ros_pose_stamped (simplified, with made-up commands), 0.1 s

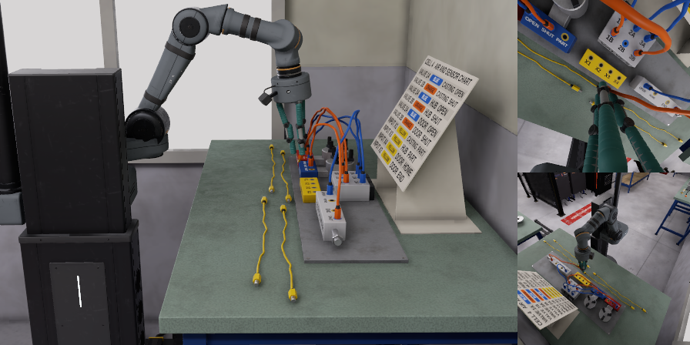R 131 -538 998, 4 -14 -99, -21 -97 13, 18. Base. Camera -1540 -414 1444, 96 -1 -29, -1 -100 -1
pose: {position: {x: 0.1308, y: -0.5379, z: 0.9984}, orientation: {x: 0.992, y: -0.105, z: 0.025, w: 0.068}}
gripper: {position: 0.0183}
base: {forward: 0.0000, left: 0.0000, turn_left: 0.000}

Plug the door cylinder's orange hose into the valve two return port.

pose: {position: {x: 0.1343, y: -0.5631, z: 0.9984}, orientation: {x: 0.988, y: -0.066, z: 0.008, w: 0.142}}
gripper: {position: 0.0000}
base: {forward: 0.0001, left: 0.0000, turn_left: 0.000}
